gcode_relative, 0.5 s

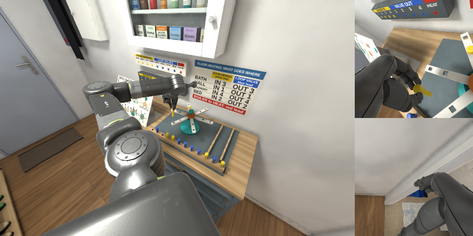R 539 -175 610, 0 0 -100, 100 0 0, 96, tips 15 -12 123, 21 106 124, 4 106 125, -13 107 122, -28 104 102. L 260 641 209, 0 -1 -100, -4 -100 1, 11, tips 15 -31 124, 23 -58 125, 6 -56 125, -10 -40 61, -21 -40 55. Base. Head 65 40. Camera 26 79 638, 32 69 -65, 90 -43 0

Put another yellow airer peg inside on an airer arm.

T1 G91 G1 X1.3 Y-0.8 Z-0.5
T2 G91 G1 X46.9 Y19.4 Z0.3 A-0.1 B0.0 C1.3 S0.0
T2 M100 (thumb) -0.1 -2.3 -0.2
T2 M100 (index) 0.1 1.2 -0.1
T2 M100 (middle) -0.7 1.1 -0.8
T2 M100 (ring) 0.2 -0.9 -3.9
T2 M100 (little) -0.9 -0.9 -3.1
